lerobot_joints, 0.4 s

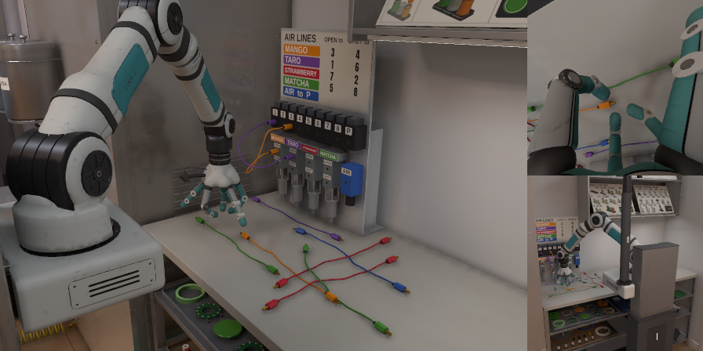R joints -37 47 90 -1 45 22, 530 348 70, -2 -3 -100, 96 27 -3, 35, tips 0 -25 133, 113 -37 129, 15 21 133, -15 21 133, -112 -37 129. Torso joints 764. Base. Camera -85 -710 594, 55 77 -32, 81 -58 0
{"j1.pos": -36.8, "j2.pos": 47.3, "j3.pos": 89.6, "j4.pos": -1.0, "j5.pos": 44.8, "j6.pos": 22.0, "grip.pos": 22, "thumb_x.pos": 0.0, "thumb_y.pos": -25.1, "thumb_z.pos": 132.8, "index_x.pos": 112.8, "index_y.pos": -37.0, "index_z.pos": 129.0, "middle_x.pos": 15.0, "middle_y.pos": 20.6, "middle_z.pos": 132.8, "ring_x.pos": -14.6, "ring_y.pos": 20.5, "ring_z.pos": 132.7, "little_x.pos": -112.5, "little_y.pos": -36.5, "little_z.pos": 129.1, "t1.pos": 763.7, "forward.pos": 0.0, "left.pos": 0.0, "turn_left.pos": 0.0}

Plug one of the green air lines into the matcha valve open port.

{"j1.pos": -43.1, "j2.pos": 54.6, "j3.pos": 75.4, "j4.pos": -0.2, "j5.pos": 50.6, "j6.pos": 18.0, "grip.pos": 22, "thumb_x.pos": 0.0, "thumb_y.pos": -24.9, "thumb_z.pos": 132.8, "index_x.pos": 113.0, "index_y.pos": -37.1, "index_z.pos": 128.7, "middle_x.pos": 15.1, "middle_y.pos": 20.7, "middle_z.pos": 132.7, "ring_x.pos": -14.7, "ring_y.pos": 20.7, "ring_z.pos": 132.7, "little_x.pos": -112.7, "little_y.pos": -36.5, "little_z.pos": 128.8, "t1.pos": 763.7, "forward.pos": 0.0, "left.pos": 0.0, "turn_left.pos": 0.0}
